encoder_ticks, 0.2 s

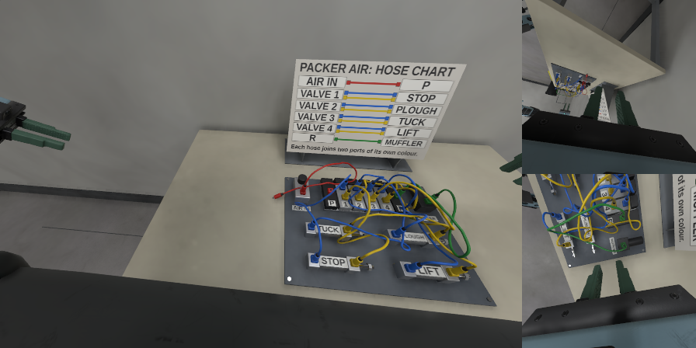R joints 135 76 -100 86 105 -99 102, 460 -506 244, 0 18 -98, 100 1 0, 26. L joints 85 83 -50 74 131 -90 -77, 463 522 253, 26 -70 -67, 94 34 0, 26. Torso joints 436. Base. Head 5 50. Camera 174 7 523, 64 6 -76, 9 -100 0
3579,2912,915,3031,3238,918,3206,26,3018,2995,1477,2887,3537,1018,1177,26,436,0,0,2048,2109,2615

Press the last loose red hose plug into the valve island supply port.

3576,2908,919,2998,3230,907,3178,26,3018,2994,1477,2886,3537,1018,1177,26,436,0,0,2048,2109,2615
